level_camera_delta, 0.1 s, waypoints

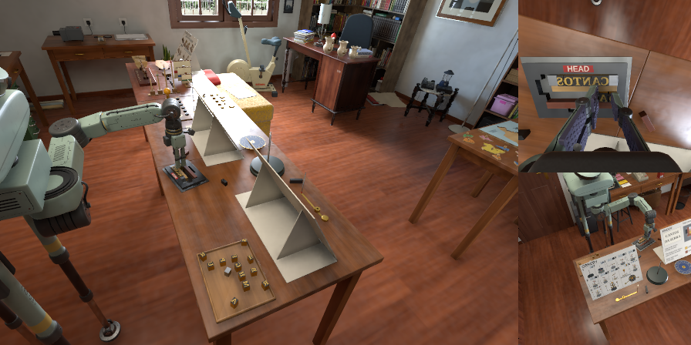R -310 698 974, 0 100 1, -63 -1 78, 21. Base. Camera 746, 4 60 80, 100 -6 0

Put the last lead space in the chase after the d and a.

R501463500500500499500 B500500500
